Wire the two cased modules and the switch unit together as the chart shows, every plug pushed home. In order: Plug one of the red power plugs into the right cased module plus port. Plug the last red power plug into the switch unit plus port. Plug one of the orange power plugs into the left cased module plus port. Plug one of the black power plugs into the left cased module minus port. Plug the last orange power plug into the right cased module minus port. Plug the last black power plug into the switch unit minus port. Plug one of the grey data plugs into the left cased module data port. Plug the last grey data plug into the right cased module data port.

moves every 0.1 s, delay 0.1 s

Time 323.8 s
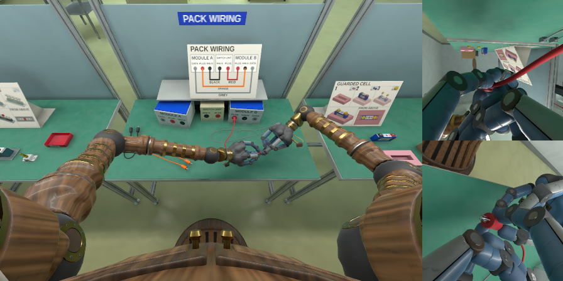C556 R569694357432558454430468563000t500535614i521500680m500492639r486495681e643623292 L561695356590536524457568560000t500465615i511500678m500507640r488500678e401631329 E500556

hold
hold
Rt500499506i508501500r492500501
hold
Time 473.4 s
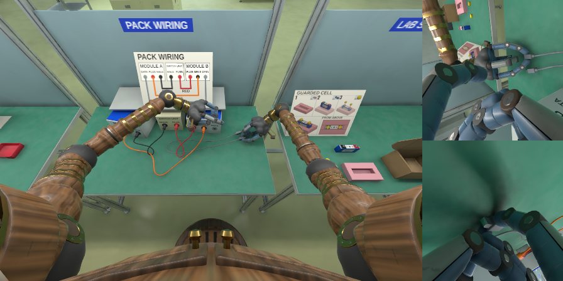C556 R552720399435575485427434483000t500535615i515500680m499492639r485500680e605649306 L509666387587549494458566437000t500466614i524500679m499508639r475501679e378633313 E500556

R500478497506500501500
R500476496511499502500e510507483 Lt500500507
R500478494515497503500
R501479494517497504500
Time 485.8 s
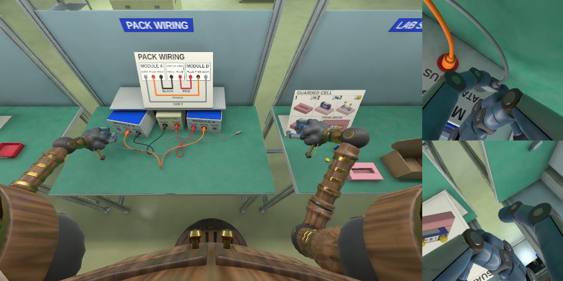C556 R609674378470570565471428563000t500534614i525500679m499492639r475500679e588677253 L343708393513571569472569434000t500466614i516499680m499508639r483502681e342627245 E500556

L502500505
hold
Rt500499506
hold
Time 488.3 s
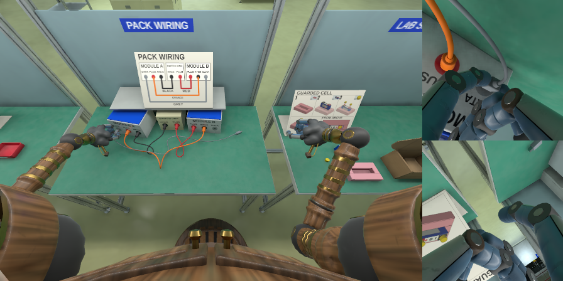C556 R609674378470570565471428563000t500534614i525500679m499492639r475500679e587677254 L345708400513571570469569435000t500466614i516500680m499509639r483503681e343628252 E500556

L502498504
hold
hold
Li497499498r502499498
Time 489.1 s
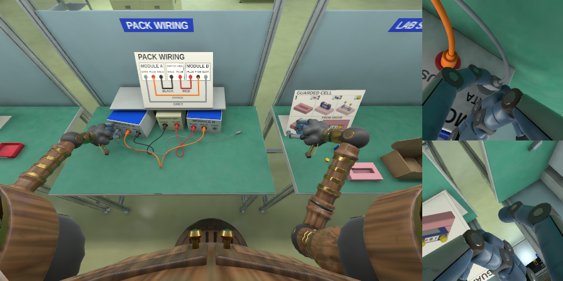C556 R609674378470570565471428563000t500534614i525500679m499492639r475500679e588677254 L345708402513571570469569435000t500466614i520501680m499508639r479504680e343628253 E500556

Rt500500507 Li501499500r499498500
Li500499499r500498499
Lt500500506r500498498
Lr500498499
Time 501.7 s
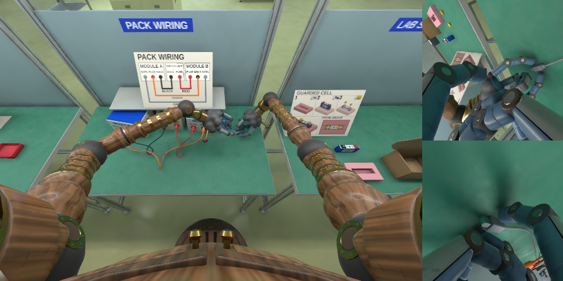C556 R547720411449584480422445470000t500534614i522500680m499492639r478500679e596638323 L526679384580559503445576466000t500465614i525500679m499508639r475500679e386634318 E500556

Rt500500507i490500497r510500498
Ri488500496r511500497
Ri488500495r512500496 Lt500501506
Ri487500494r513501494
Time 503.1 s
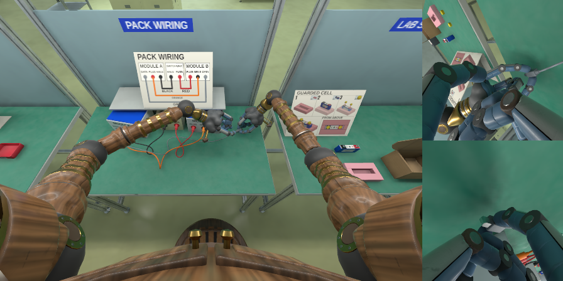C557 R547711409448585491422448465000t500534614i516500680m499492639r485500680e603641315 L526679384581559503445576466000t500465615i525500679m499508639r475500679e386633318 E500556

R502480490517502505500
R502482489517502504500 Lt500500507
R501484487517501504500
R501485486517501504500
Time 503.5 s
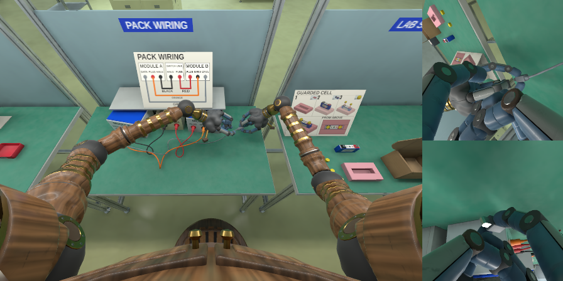C556 R548702406443580518424456452000t500534614i516500680m499492639r485500680e609656291 L526679384581559503445576466000t500465614i525500679m499508639r475500679e386633319 E500556

R502486485518502504500
R503487483518501504500e485526455
R503488482517501504500 Lt500501506
R503490482516502504500
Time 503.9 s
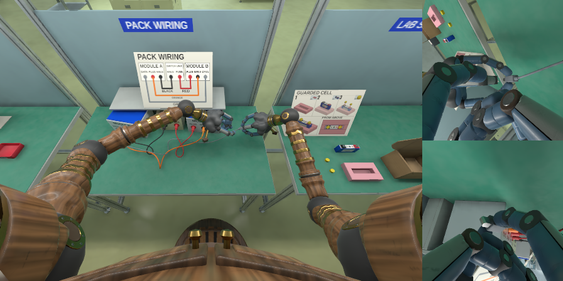C556 R549695400439569540425467443000t500534614i516500680m499491639r485500680e601669270 L526679384581559503445576466000t500465615i525500679m499508639r475500679e386633319 E500556

R502492481516501504500 L500500500
R502495482514501503500 L504503502499501500500
R502497484512501503500 L508506505498503500500t500500507
R501498486511500503500 L510508506497504499500e518499512
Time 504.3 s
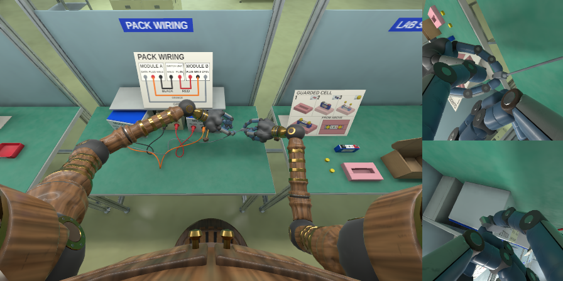C556 R551692394438555556425476439000t500534614i516500680m499492639r485500680e579679255 L528680386581559500444576466000t500465614i525500679m499508639r475500679e389634321 E500556

R502499488510500502500 L510508504497504499500
R501500489508501501500 L510507502498503500500
R500500489508500501500 L509506501498503500500
R500500488508500502500 L509506500498503500500t500501506
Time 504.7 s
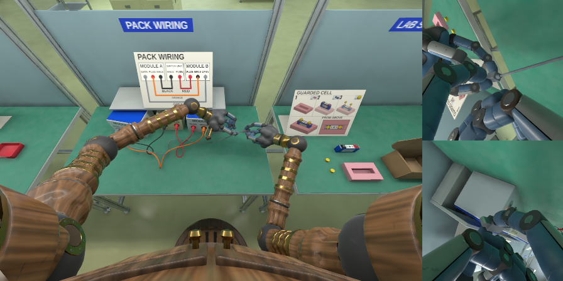C556 R552691390437545564424483437000t500534614i516500680m499491639r485500680e556681253 L532683387581558494443575466000t500465615i525500679m499508639r475500679e394634324 E500556

R501504485508500502500e467496497 L511508499498502499500
R502509483508500502500e474497492 L512508498498502499500
R502508487506500501500e487499494 L508505499
Re500500497 L504501499t500500507
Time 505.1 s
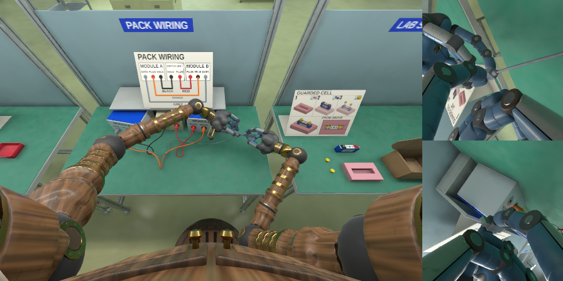C556 R553693384437534570424490436000t500534614i516500680m499492639r485500680e536679252 L537687387581557488443574466000t500465614i525500679m499508639r475500679e402635326 E500556

R499500498
hold
hold
hold
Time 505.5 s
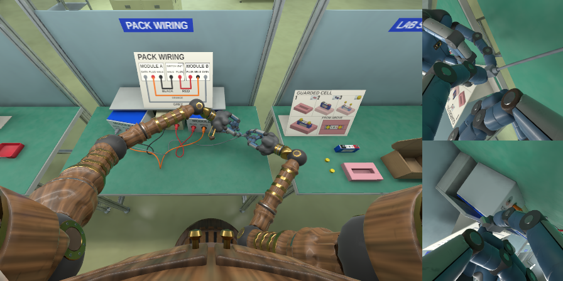C556 R553693384437534570424490436000t500534614i516500680m499492639r485500680e536679252 L537687387581557489443575466000t500465615i525500679m499508639r475500679e402635326 E500556

L499499499t500501506
L498499498
hold
hold
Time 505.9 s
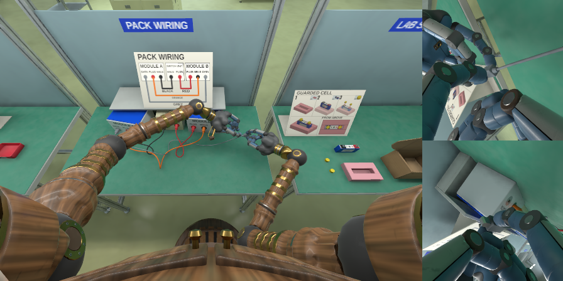C556 R553693384437534569424490436000t500534614i516500680m499492639r485500680e536679252 L537687387581557489443575466000t500465614i525500679m499508639r475500679e402635326 E500556

Lt500500507
hold
L503502499
L510507498500500498500
L516511497499499496500
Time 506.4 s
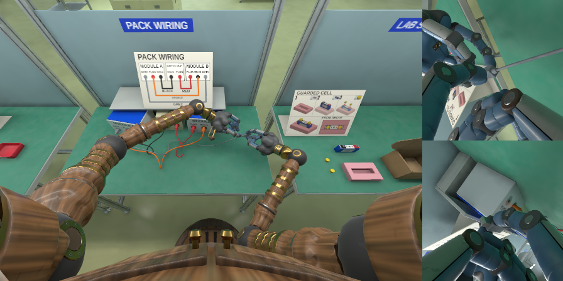C556 R553693384437534569424490436000t500534614i516500680m499491639r485500680e536679252 L539689387582556489444575466000t500465615i525500679m499508639r475500679e404637326 E500556

L517511497499499496500t500501506
L515509497500499497500
L512507497500499499500
L508504497e507500503
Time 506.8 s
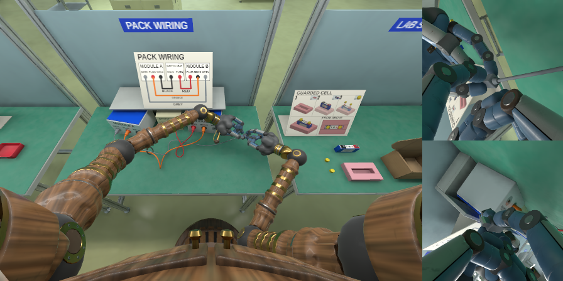C556 R553693384437534569424490436000t500534614i516500680m499492639r485500680e536679251 L545693386584553489447577465000t500465614i525500679m499508639r475500679e408641324 E500556

L503501499t500500507e503498503
Le502499502
hold
hold
Li492500500r508500500
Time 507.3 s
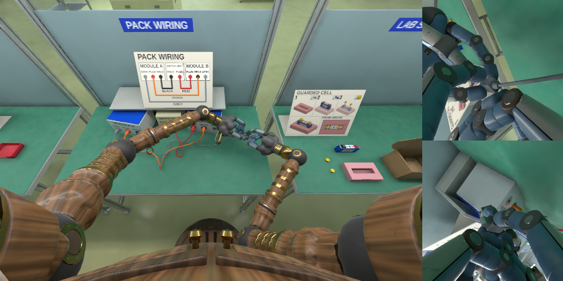C556 R553693384437534569424490436000t500534614i516500680m499492639r485500680e536679251 L546694386584553489447577464000t500465614i525500679m499508639r475500679e410640325 E500556

Lt500501506
Li492500500r508500500
Li491500498r509500498
Li490500497r510500497
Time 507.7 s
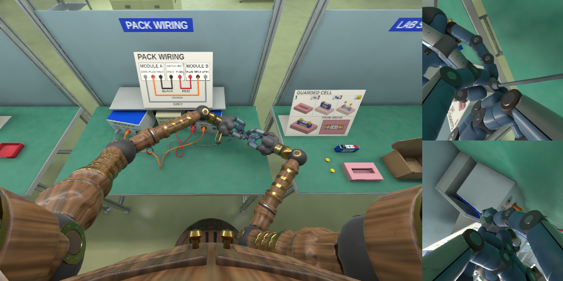C556 R553693384437534569424490436000t500534614i516500680m499492639r485500680e536679252 L546694386584553489447577464000t500465615i518500679m499508639r482500679e410640325 E500556

Lt500500507i490500497r510501497
Li489500497r510501497
Li488500496r512501496
Li488500495r512501495
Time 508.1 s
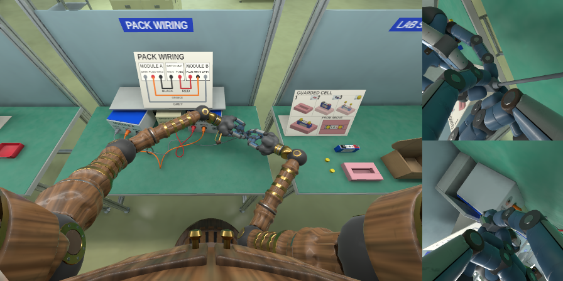C556 R553693384437534569424490436000t500534614i516499680m499492639r485500680e536679252 L546694386584553489447577464000t500465614i516500681m499508639r483500681e409640325 E500556

hold
Lt500501506
hold
Rt500500508i508500501r492500501
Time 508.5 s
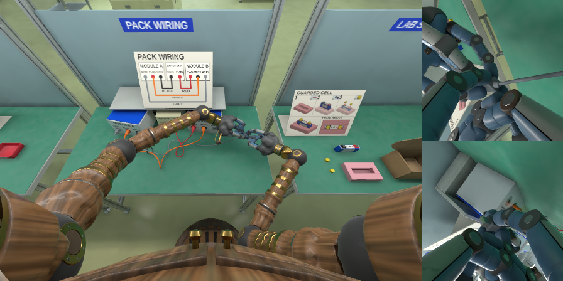C556 R553693384437534569424490436000t500534614i516499680m499492639r485500680e536679252 L546693386584553489447577464000t500465615i516500682m499508639r484500681e409640325 E500556

Rt500500506
hold
Ri508500500r493500500
Ri504501499r497500499
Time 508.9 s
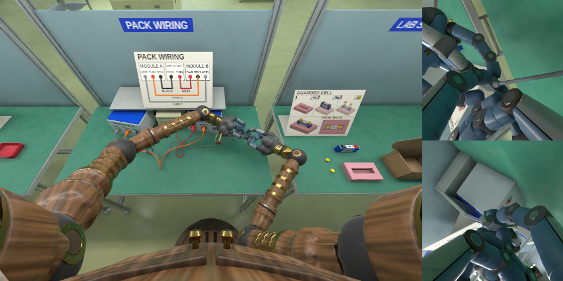C556 R553693384437534569424490436000t500534614i523499681m499492639r478500681e536679252 L546694386584553489447577464000t500466614i516500682m499508639r483501681e410640325 E500556

Rt500500507i501501499
Ri499501499r499500499
hold
hold
hold
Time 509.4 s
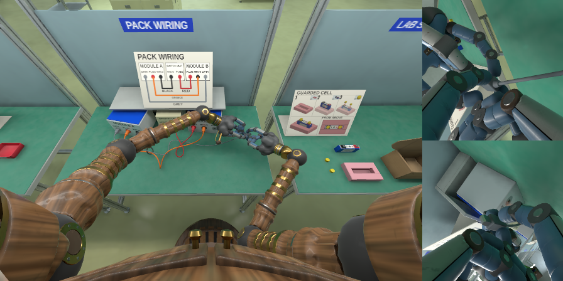C556 R553693384437534569424490436000t500535614i525500679m499492639r476500679e536679252 L546694386584553489447577464000t500466615i516500682m499508640r483501681e410640325 E500556

R509496491t500499506e509502495
R518491483500501501500e510502493
R525488479497503503500e505501497
R529487478493506506500e505501497 L498499498500499500500
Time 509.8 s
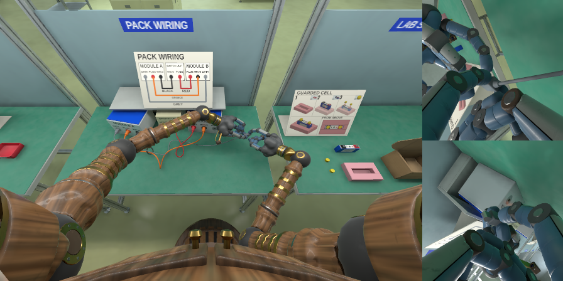C556 R558691379437534570423488437000t500534614i525500679m499492639r475500679e537679250 L546694386584553489447577464000t500466614i516500682m499508639r483501681e410640325 E500556

R528489482491509508500t500500507e507502495 L491496498501495501500
R524491486490510509500 L483494497501491503500
R523491487489510509500 L479493495501488504500
R523491488489511509500 L480494494502485505500
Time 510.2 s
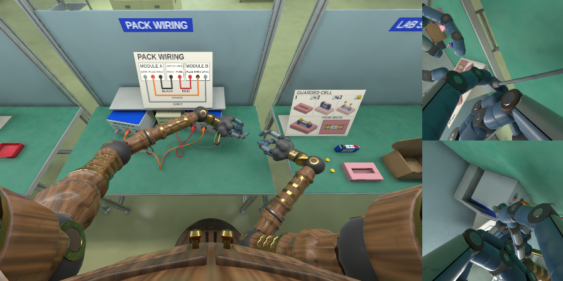C556 R570686372443537574418471451000t500535614i525500679m499492639r475500679e538679248 L541692386583556498449576460000t500466615i516500682m499508640r484501681e400640322 E500556

R524492490490511509500 L481496493502484505500e471491492
R524493491490510509500t500499506 L481496492502484505500
R525493491490510509500 L482497492502483505500
R526493491490511509500e517503498 L483497493502483505500
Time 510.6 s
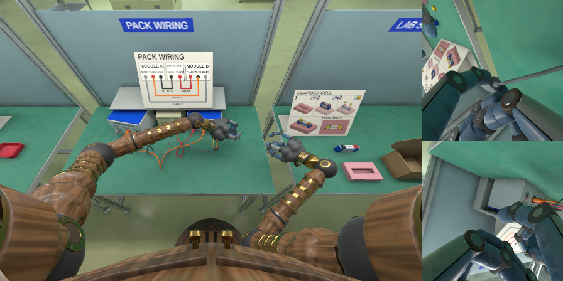C556 R582684368450542576417453471000t500535614i525500679m499492639r475500679e541680249 L533691384577561520454574450000t500466614i516500682m499508639r484501681e389640315 E500556

R525492492489511509500 L482497494502483505500
R525492493489511509500t500500507 L481499494502483506500
R526494493490511509500 L482500495502483506500
R525494494490510509500 L482500496502483506500e510524473
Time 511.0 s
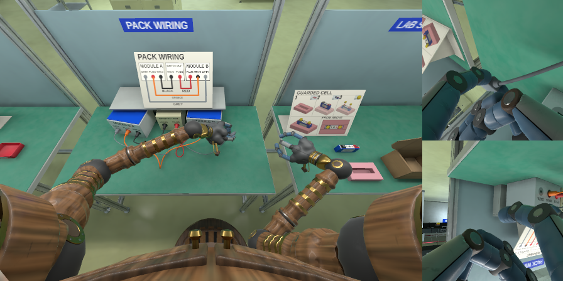C556 R592681366456547577421440492000t500535614i525500679m499492639r475500679e547681249 L525690382566565538462572443000t500466614i516500682m499508639r484501681e388649305 E500556

R525493495490510509500 L481500496502483506500e512522475
R526493495490511508500 L481501496502482506500e515522477
R526494495490511508500t500499506 L481502497502482506500
R525493495490511509500 L481502498502483506500
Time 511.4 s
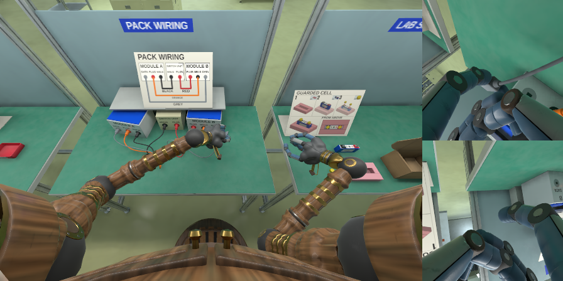C556 R603679364462553575430430514000t500535615i525500679m499492639r475500679e556681250 L516690382549568555472572436000t500466614i516500682m499508639r484501681e392659293 E500556

R525493495490511509500 L482503499501483506500
R526494496489511509500 L482505501501482506500
R526494497489510509500t500500507 L484507505502482506500
R526494497490510509500 L487508508502483507500
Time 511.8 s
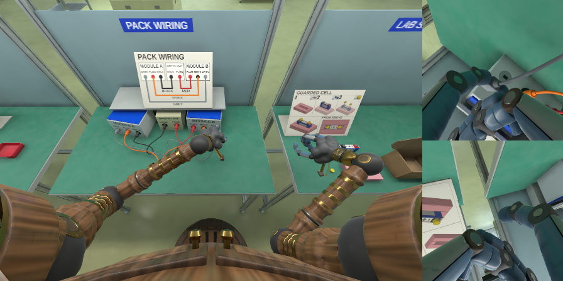C556 R615676362466560572446425537000t500534614i525500679m499492639r475500679e569681250 L507691382528569567484572432000t500466614i516500682m499508639r484501681e399666285 E500556

R526494497490511508500 L491509511501486506500
R525494497490511508500 L494510512501489504500
R524494498492509507500 L496507507
R521494498494506505500t500499506e528492500 L498503501500498501500
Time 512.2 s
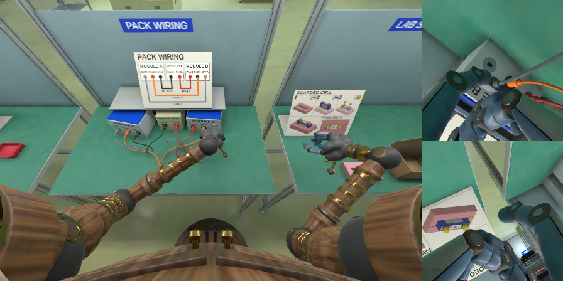C556 R627675361469567567464426557000t500535615i525500679m499492639r475500679e583678251 L502694388508569572494572431000t500466614i516500682m499508640r484501681e409670284 E500556

R512496498e518495499
hold
R498499499500500500500
R498498499t500500507
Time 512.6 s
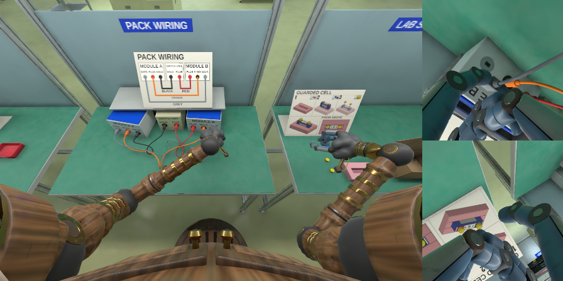C556 R633674361469569565470428563000t500534614i525500679m499492639r475500679e591676251 L502695388506569572494572431000t500466614i516500682m499508639r484501681e410670284 E500556

hold
hold
hold
L500512502500501502500e500498505
Rt500499506 L500524506499501503500e501497507
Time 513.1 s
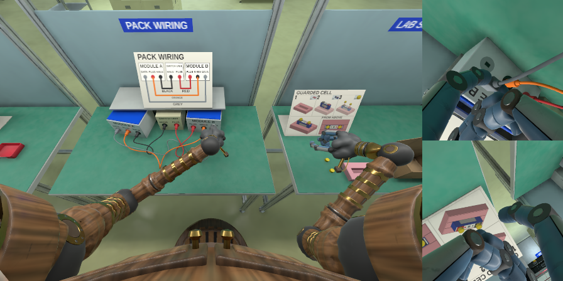C556 R633673361469570565470428563000t500535615i525500679m499492639r475500679e591676251 L502696389506569572494572431000t500466614i516500682m499508639r484501681e410670285 E500556

L500526512499502503500
L500522516499502503500
L500515515
Rt500500507 L501507512499501500500
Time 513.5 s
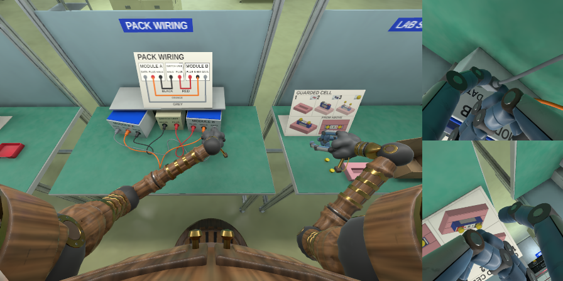C556 R633674361469570565470428563000t500534614i525500679m499492639r475500679e591676251 L502706394504570571489571430000t500466614i516500682m499508639r484501681e412669288 E500556

L500502507
hold
hold
hold
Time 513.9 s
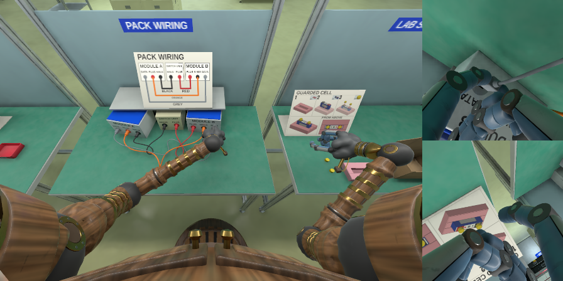C556 R633674360469570565470428563000t500535614i525500679m499492639r475500679e591676251 L503709397505571570488570430000t500466614i516500682m499508640r484501681e413668290 E500556

Rt500499506
hold
L498499499
hold
Rt500500507
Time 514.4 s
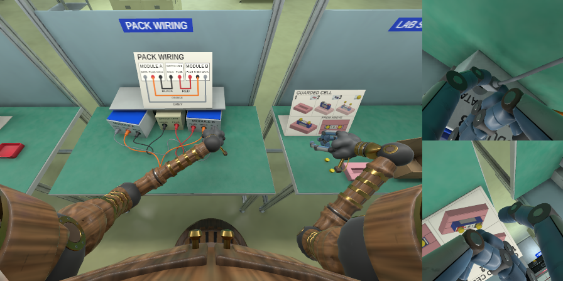C556 R633674361469570565470428563000t500534614i525500679m499492639r475500679e591676251 L502709397505571570488570430000t500466614i516500682m499508639r484501681e412668290 E500556

hold
hold
hold
L499499502
Rt500499506 L500499505
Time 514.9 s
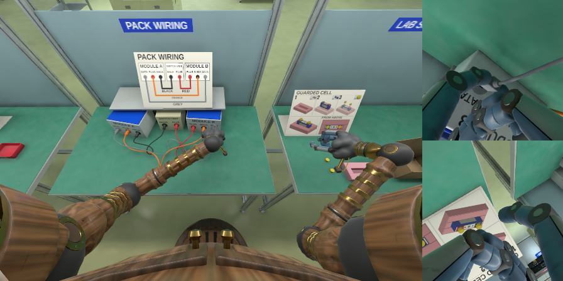C556 R633674361469570565470428563000t500535615i525500679m499492639r475500679e591676251 L502709398505571570488570430000t500466614i516500682m499508639r484501681e413668291 E500556

L500499506
L500499505
L499499505501501500500
Rt500500507 L499498505
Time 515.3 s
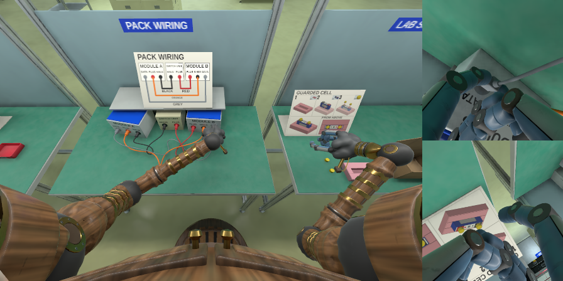C556 R633674361469570565470428563000t500534614i525500679m499492639r475500679e591676251 L503709400505571570488570430000t500466614i516500682m499508639r484501681e413667292 E500556

L499498506
L499498506
L499499504
hold
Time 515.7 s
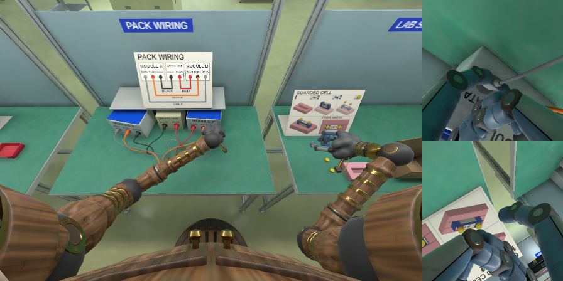C556 R633673361469570565470428563000t500535614i525500679m499492639r475500679e591676251 L503708403505571570488571430000t500466614i516502681m499508640r484504681e413666294 E500556

Rt500499506
hold
Lt500500507i507500500r493500500
Li508500501r492500501
Rt500500507 Lr492500501
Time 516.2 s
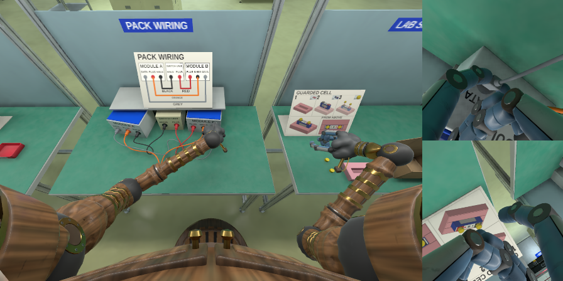C556 R633674361469570565470428563000t500534614i525500679m499492639r475500679e591676251 L503708403505571571488571430000t500465614i520502681m499508639r480504681e413666294 E500556

Li507499501r493499501
Lt500501506i503499499r498498499
Li502498498r499497498
Li500498498r501497498
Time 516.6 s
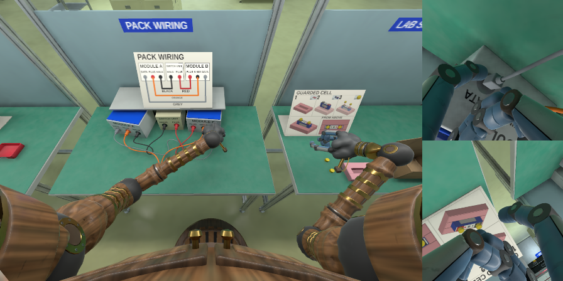C556 R633673360469570565470428563000t500535615i525500679m499492639r475500679e591676251 L503708403505571571488571430000t500465614i525501681m499508639r475502681e413666294 E500556

Rt500499506 Li500499498r500498498
Lt500500507
Li500500499
hold
Rt500500507
hold
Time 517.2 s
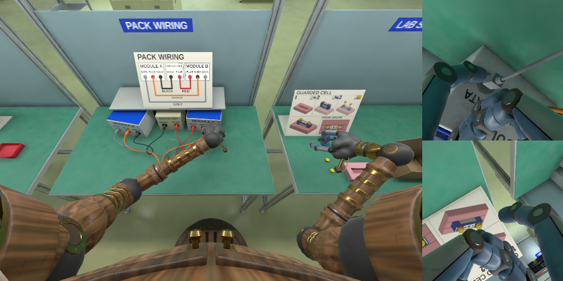C556 R633674361469570565470428563000t500535614i525500679m499492639r475500679e591676251 L503708403505571571488571430000t500465615i525500679m499508639r476500679e413666294 E500556

L499500497500499499500t500501506e499499502
L498504489501498497500
L497507481501497495500
Rt500499506 L498504485501497496500
